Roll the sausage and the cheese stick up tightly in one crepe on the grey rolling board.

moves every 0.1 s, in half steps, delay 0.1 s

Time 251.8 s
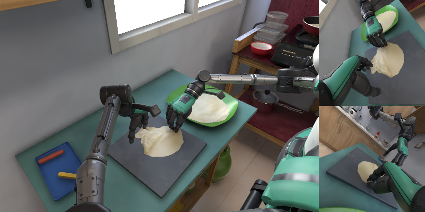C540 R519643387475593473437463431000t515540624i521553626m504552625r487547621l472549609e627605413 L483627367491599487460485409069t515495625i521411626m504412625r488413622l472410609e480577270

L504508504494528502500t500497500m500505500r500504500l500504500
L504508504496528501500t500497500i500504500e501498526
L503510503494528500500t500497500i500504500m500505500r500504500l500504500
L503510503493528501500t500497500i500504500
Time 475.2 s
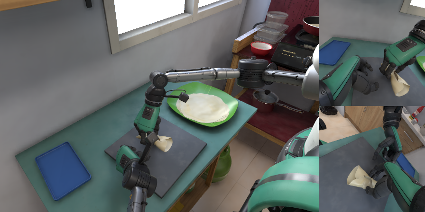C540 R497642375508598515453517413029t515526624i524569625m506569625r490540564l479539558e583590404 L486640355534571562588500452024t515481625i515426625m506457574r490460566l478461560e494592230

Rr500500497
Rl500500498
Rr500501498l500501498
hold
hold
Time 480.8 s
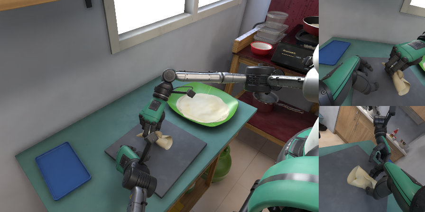C540 R497641376492599486452483414030t515525624i524570625m506570625r490541559l479540554e593599407 L486640355534571562588500452024t515481624i515426625m506457574r490460566l478461560e494592230

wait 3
R501500501496500501500 L501500501
R501500501494500502500 L504502504
R501500504493500504500 L505502509
R501498504490500506500 L506502513
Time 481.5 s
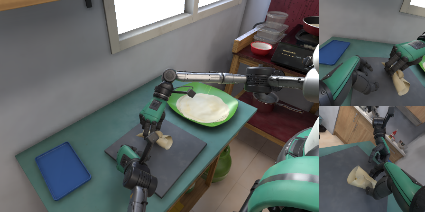C540 R497641376490598483453480414030t515525624i524570625m506570625r490541559l479540554e593599407 L487640356534571562588500452024t515481625i515426625m506457574r490460566l478461560e494593230

R501498504485500508500 L508502515e495508512
R504500504485500508500 L509502513
R504500504485500508500 L509502513
R504500504485500508500 L508502515
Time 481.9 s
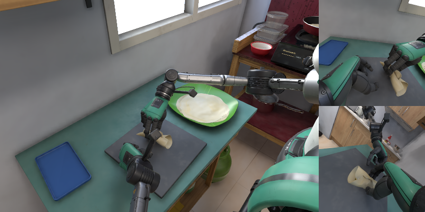C540 R498641377485595473454469417030t515525624i524569625m506569625r490541559l479540554e595602406 L488641359534571562588500452024t515481625i515426625m506457574r490460566l478461560e493595232

R502500506485500508500 L506502513
R502500506485500508500 L508502515
R503500503484500509500 L508502515
R504500504485500508500 L508502515
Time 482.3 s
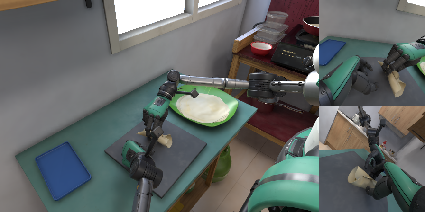C540 R498640378479591463456458421029t515525624i524569625m506569625r490541559l479540554e597605405 L490641362534571562588500452024t515481625i515426625m506457574r490460566l478461560e493598235

R504500504485500508500 L508502515
R502498506485500508500e503508497 L509500513
R501500504485500508500i500498501 L509500513
R501500504485500508500 L509502513
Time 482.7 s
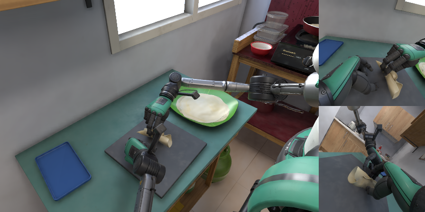C540 R498640379474585453459447426027t515527624i524568624m506568625r490541559l479540554e598608404 L492642365534571562588500452024t515481625i515426625m506457574r490460566l478461560e493601238

R503500503485500508500t500503500 L510502515
R503502503485500508500i499498500m500498500 L509500513
R503502503485500508500m500498500 L509500513
R504500504487500506500 L506500510
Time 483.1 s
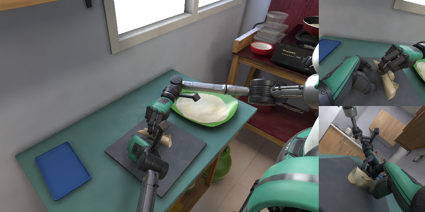C540 R499640379469577445463436432025t515528624i523568626m506567625r490541559l479540554e599611402 L494642368534571562588500452024t515481625i515426625m506457574r490460566l478461560e493603241

R503500503491500505500t500501500r500500501l500500501 L504500510
R501500501494498502500r500500502
R500500500496498501500i501499500r500500502l501499502 L500500503
R500500500499500501500r500500502l501499502
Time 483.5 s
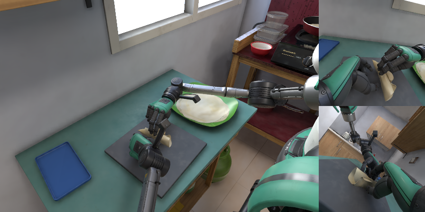C540 R499640380467573440465431436024t515528624i523567626m506567625r490541561l478540555e598612401 L494642370534571562588500452024t515481625i515426625m506457574r490460566l478461560e493605243

Rt500500501r500500502
Rl500500502
Rt500501500r500500502
Ri500498499m500498500
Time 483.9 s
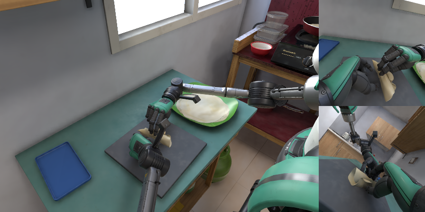C540 R499640380466572439466431437024t515527625i524567626m506566625r490541563l479539557e598612401 L494642370534571562588500452024t515481625i515426625m506457574r490460566l478461560e493605243

hold
hold
hold
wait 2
Rl500500501 L503498503
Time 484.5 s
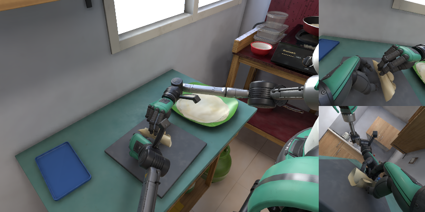C540 R499640380466572439466431437024t515527625i524566625m506566625r490541564l478539558e598612401 L494642370534571562588500452024t515481625i515426625m506457574r490460566l478461560e493605243

L504498504
L502500506
L501500504
Rr500499501 L501500504
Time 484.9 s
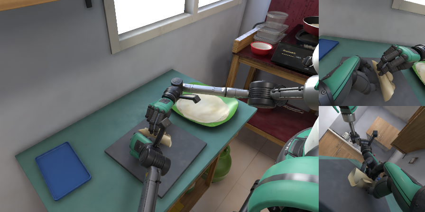C540 R499640380466572439465431437024t515527625i524566625m506566625r490541564l478539559e598612401 L495642370534571562588500452024t515481625i515426625m506457574r490460566l478461560e493606244

L504498504
L504498504
L504498504
L501500504
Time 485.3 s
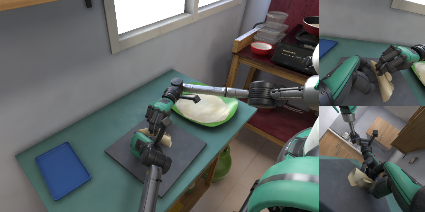C540 R499640380466572439465431437024t515527625i524566625m506566625r490540565l478539559e598612401 L495642371534571562588500452024t515481625i515426625m506457574r490460566l478461560e493606245

Ri499499500 L501500504
R500500497t500501500i499500500m499500500 L503498503
R500498497t500499500i500502500m500502500 L503498503
R499498499t500496500i500504500m500505500r500500501
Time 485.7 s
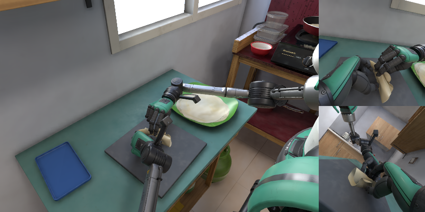C540 R499640380466572439466431437024t515527625i524566625m506566625r490540565l478539559e598612401 L496642372534571562588500452024t515481625i515426625m506457574r490460566l478461560e494607246

R499496499t500498500i500502500m500502500
R499496499t500496500i500504500m500504500
R499498499 L501498501
R499498499
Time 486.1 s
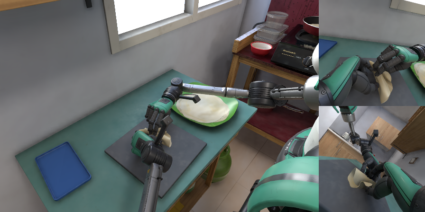C540 R499639379467572439465431437030t515524625i524569625m506569625r490540566l478539559e598612401 L496642373534571562588500452024t515481625i515426625m506457574r490460566l478461560e493607246

R500498500501500499500 L501498501
L501498501
R501498501
R501498501 L501498501
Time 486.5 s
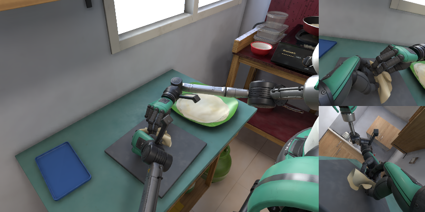C540 R499639379467573440465431436035t515522625i524572625m506572625r490540566l478539559e598612401 L496642373534571562588500452024t515481625i515426625m506457574r490460566l478461560e493607246

R501498501 L501498501
R501498501 L500496503
hold
R501498501 L501498501
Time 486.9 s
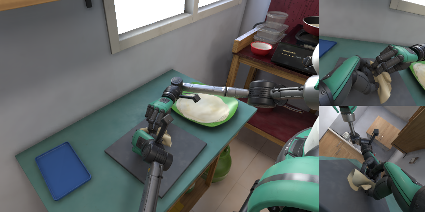C540 R499639380467573440465431436035t515522625i524572625m506572625r490540566l478539559e598612401 L496641373534571562588500452024t515481624i515426625m506457574r490460566l478461560e493607247

L504498502
hold
hold
hold
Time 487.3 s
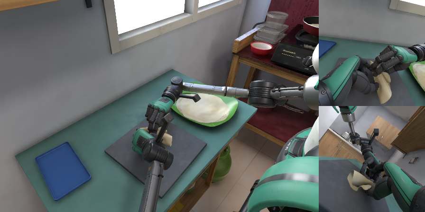C540 R499639380467573440465431436035t515522625i524572625m506572625r490540566l478539559e598612401 L497641374534571562588500452024t515481625i515426625m506457574r490460566l478461560e493607247

hold
hold
hold
hold
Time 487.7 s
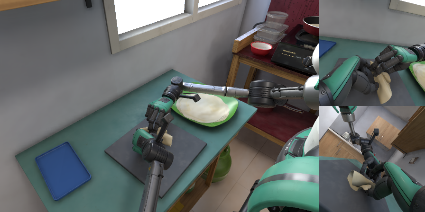C540 R499639380467573440465431436035t515522625i524572625m506572625r490540566l478539559e598612401 L497641374534571562588500452024t515481625i515426625m506457574r490460566l478461560e493607247

hold
hold
hold
hold
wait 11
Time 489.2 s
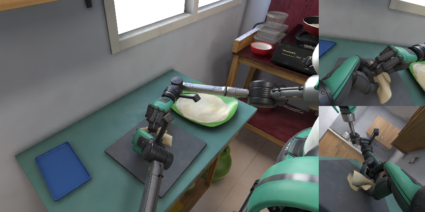C540 R499639380467573440465431436035t515522625i524572625m506572625r490540566l478539559e598612401 L497641374534571562588500452024t515481624i515426625m506457574r490460566l478461560e493607247

hold
hold
hold
hold
hold
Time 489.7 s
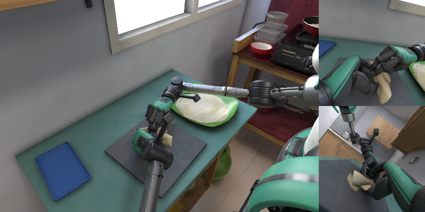C540 R499639380467573440465431436035t515522625i524572625m506572625r490540566l478539559e598612401 L497641374534571562588500452024t515481624i515426625m506457574r490460566l478461560e493607247

hold
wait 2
R501500501 L500498500
L501498501
R503498503 L503496503
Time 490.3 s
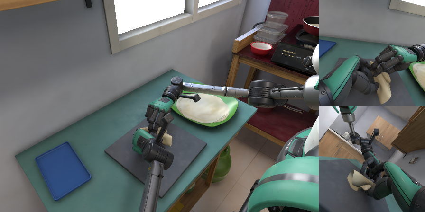C540 R499639380467573440465431436035t515522625i524572625m506572625r490540566l478539559e598612401 L497641374534571562588500452024t515481624i515426625m506457574r490460566l478461560e493607247

R504498504
R505500506 L503498503
R504500507 L503498503
R504500507 L503498503
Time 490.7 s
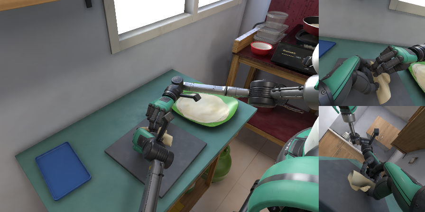C540 R500639381467573440465431436035t515522625i524572625m506572625r490540566l478539559e599612401 L497640374534571562588500452024t515481625i515426625m506457574r490460566l478461560e493608248

R502498506 L501498504
R502500506 L501498504
R504500507 L501498504
R504498507 L501498504
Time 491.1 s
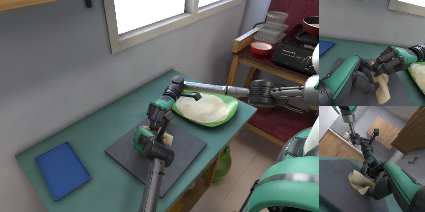C540 R500639382467573440465431436035t515522625i524572625m506572625r490540566l478539559e599612402 L497640375534571562588500452024t515481625i515426625m506457574r490460566l478461560e493608249

R504498507503500500500 L504498504
R505498509 L504498504e498496504
R505500509501500499500
R505500506 L501500504
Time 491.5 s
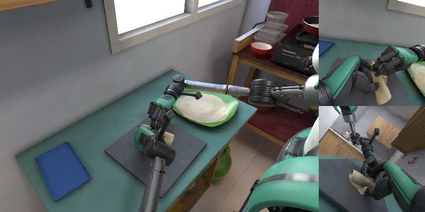C540 R501639384467573441465432435035t515522625i524572625m506572625r490540566l478539559e599611402 L498640376534571562588500452024t515481625i515426625m506457574r490460566l478461560e493608250

R504500504501500499500 L502502506
R504498504 L502498506
R502498506501500499500
R504498504 L503498503
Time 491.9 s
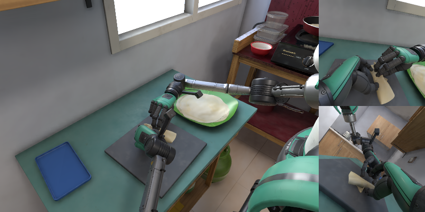C540 R502639385467574441464433435035t515522625i524572625m506572625r490540566l478539559e600611403 L498640377534571562588500452024t515481625i515426625m506457574r490460566l478461560e493608251

R504498504501500499500
R505500506 L503500503
R504500507503500500500 L503500503
R504500507 L504498504
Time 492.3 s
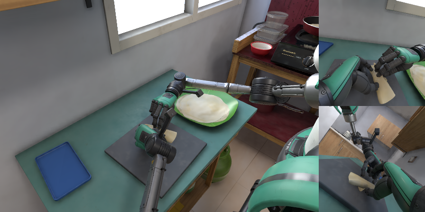C540 R503639386468575442464434434035t515522625i524572625m506572625r490540566l478539559e600610403 L499640378534571562588500452024t515481625i515426625m506457574r490460566l478461560e493609252

R502498506501500499500
R502500506 L503500503
R501500504
hold
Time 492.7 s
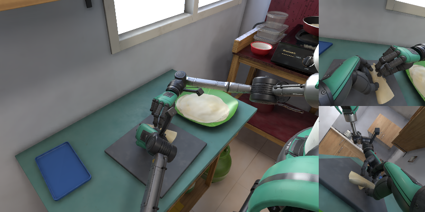C540 R504639388469576443463435433035t515522625i524572625m506572625r490540566l478539559e601610404 L499640379534571562588500452024t515481625i515426625m506457574r490460566l478461560e493609252

hold
hold
R503496503501500499500 L503498500499500501500t500497499i500501500
R504494507504500499500 L504496502496500501500t500494499i500504500m500500497r500500498l501500498
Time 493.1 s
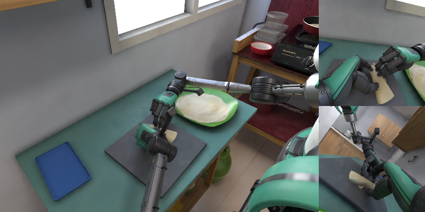C540 R504639388469576443463435433035t515522625i524572625m506572625r490540566l478539559e601610404 L499640379534571562588500452024t515481625i515426625m506457574r490460566l478461560e493609253

R508490515506500498500e508488515 L507492505493500501500t500499500i500499500m499500500r500500499l501500500
R510488518507500496500 L507490507491500502500t500496500i500503500m500500499r500500499l500500499
R511486522507500496500 L507490507490500504500t500500501i500501501m500500501r500500501l500500501
R511486522507500496500t500499500i500501500 L507492507487500503500t500498500i500502500
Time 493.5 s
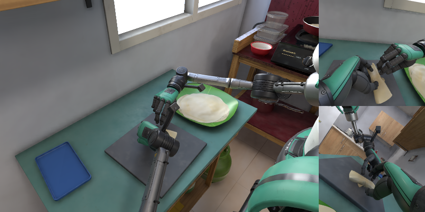C540 R506637392470579447462439430035t515522625i524572625m506572625r490540566l478539559e602608406 L501638380533575558588499452019t515476624i515428625m506457573r490460565l479461559e493609255

R511486522509500495500 L509492508486500502500t500495499i500505499m500500498r500499498l500500498
R513488521509500495500 L509494508486500502500t500499500i500501500m500500501r500500501l500500501
R512488519509500495500 L509496508487498501500t500497500i500504500m500499500r500500499l501500500
R512488519509500495500m500501500 L508498509489496499500t500501501i500500501m500500502r500500501l500500501
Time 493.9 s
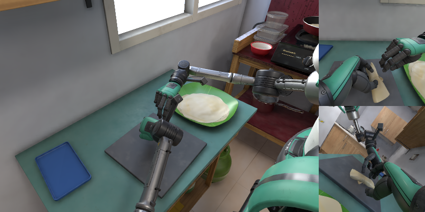C540 R508634397473583452460445427036t514521625i524573625m506572625r490540566l478539559e604605409 L502637381531581550588495453015t515474624i516431625m506457573r490460565l479461559e491609261

R513490521509500495500 L507498507489494499500t500499500i500502500m500500501
R512492519509500495500t501499500i500501500m500501500 L508498506489492499500t500495499i500505499m500500498r500500499l500500499
R510490520510498496500 L511500506489492499500t500498499i500503499m500499500r500500501l501500500
R510488520512498495500m500501500 L511500509489494499500t500496499i500504499m500500499r500500499l501500499
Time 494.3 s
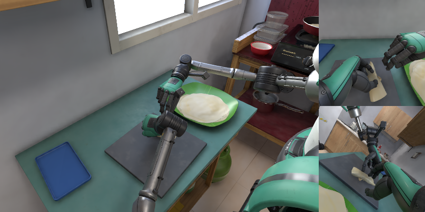C540 R511633401476587457458451423038t515521625i524573625m506573625r490540566l478539559e605602411 L504637382530584545590491458010t515471624i516435625m506456573r490460565l479461559e491609268

R510490518510500494500 L511498509489494499500t500501500i500499500m500500502r500500501l500500501
R512492516509500495500t500499500 L509500508489492499500t500498500i500502500m500500499r500500499l500500499
R512492516509500495500 L509500508489492499500t500503501i500498501m500500501r500500501l500500501
R509492516510500494500i500501500m500501500 L509498508489494499500t500498500i500502500m500500499r500500499l500500499
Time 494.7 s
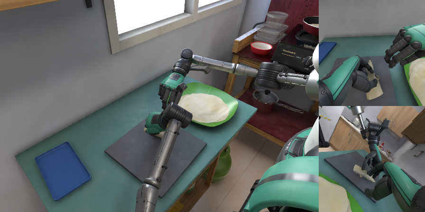C540 R513631405480591464457459420039t515520625i524574625m506574625r490540566l478539559e606599412 L506637384528588539592487463008t515470624i516436625m506456573r490460565l479461559e492610274

R509492516510500494500 L509500508489494499500t499500501i499500501m500500501r500500501l500500501e501492534
R509492516510500496500 L509500508489492499500t500498500i500502500
R509494516510500496500e505482509 L508500506489492499500t500495499i500505499m500500498r500500498l500500499
R508498515509500495500 L507500505489494499500t500498499i500503499m500500501r499500500l501500500
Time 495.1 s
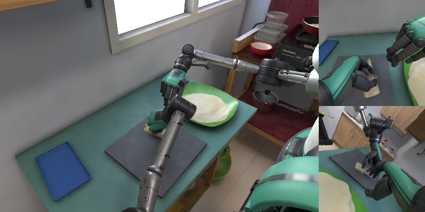C540 R516630409484594471455467417040t515519625i524575625m506575626r490540566l478539559e607597414 L508638385527591533594484470007t515469624i516436625m506457573r490460566l479461559e493609282

R505496512507500496500 L507502505489494499500t500496499i500505499m500500499r500500499l500500499
R502500506 L507502505487494498500t500503501i500498501m500500502r500500502l500500501
R501498504501500499500 L505502503487492498500t500499500i500502500m499500500r500499500l500499500
L505502503489492499500t500501501i500500501m500500501r500500501l500500501
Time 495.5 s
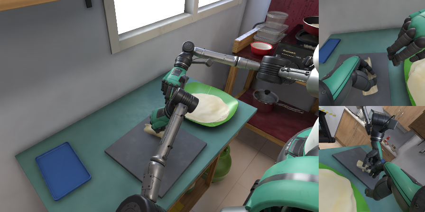C540 R517629412486596475454471416040t515519625i524575625m506575626r490540566l478539559e607594415 L509638386526593526595480476004t515467624i516439625m507457573r490460566l478461559e494608288

L505504503491490502500t500499500i500502500
L504506502494490502500t500496499i500505499m500500498r500500498l501500498
L504508502496490501500t500500501i500499500m500500501r500500501l501500500
L501510501496490501500t500502500i500498500m500500501r500500501
